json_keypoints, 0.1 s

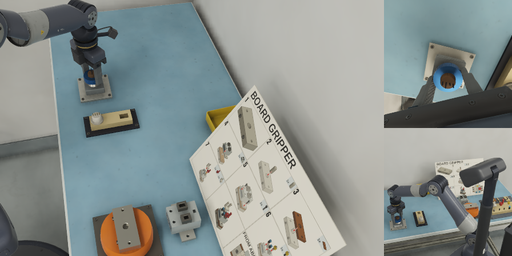R 601 178 59, 0 0 -100, 4 -100 0, 53. Camera 139 -646 892, 50 42 -76, 70 -71 7
{"arm": {"points": [600.9, 178.4, 179.4, 599.6, 214.6, 59.4, 602.6, 142.1, 59.4]}}

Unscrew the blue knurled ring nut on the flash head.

{"arm": {"points": [601.1, 178.4, 179.1, 599.4, 221.9, 59.1, 603.1, 134.4, 59.2]}}
